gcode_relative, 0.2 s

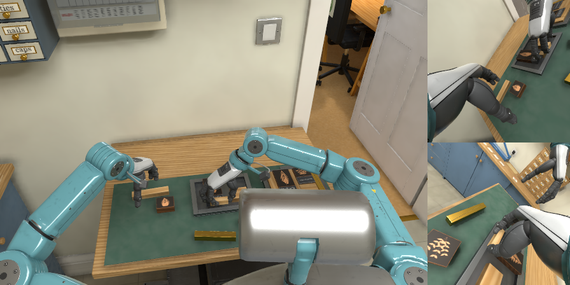R 515 69 949, 0 0 -100, -7 100 0, 37, tips 14 20 124, 21 61 124, 3 83 126. L 520 281 1032, 0 0 -100, -90 43 0, 89, tips 15 5 125, 21 -99 126, 4 -99 125. Camera -155 171 1729, 77 -10 -63, -15 -99 -3

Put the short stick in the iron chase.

T1 G91 G1 X4.6 Y6.9 Z-5.2 A-0.2 B0.2 C2.9 S21.9
T1 M100 (index) 0.2 1.0 0.0
T2 G91 G1 X0.0 Y0.0 Z0.0 A0.0 B0.0 C0.0 S89.8
